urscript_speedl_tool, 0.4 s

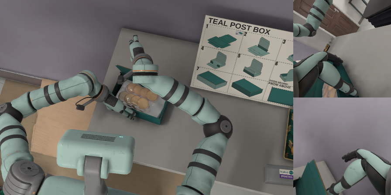R -46 1190 730, -6 94 34, -15 -35 93, 81, tips 12 -10 103, 18 88 105, 4 89 105. L -97 1383 596, 25 97 6, -87 19 46, 75, tips 12 5 105, 18 -83 106, 3 -83 106. Base. Camera 1413, 0 90 43, 100 0 0

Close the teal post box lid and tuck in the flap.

speedl(in_tool([0.059, -0.126, 0.043, 0.00, 0.00, 0.00]), a=5) # right
rq_move(0) # right
set_thumb([0.000, 0.000, 0.000]) # right
set_index([0.000, 0.000, 0.000]) # right
set_middle([0.000, 0.000, 0.000]) # right
speedl(in_tool([0.002, 0.005, -0.003, 0.00, 0.00, 0.00]), a=5) # left
rq_move(18) # left
set_thumb([0.000, 0.000, 0.000]) # left
set_index([0.000, 0.000, 0.000]) # left
set_middle([0.000, 0.000, 0.000]) # left
set_base([0.000, 0.000, 0.000])
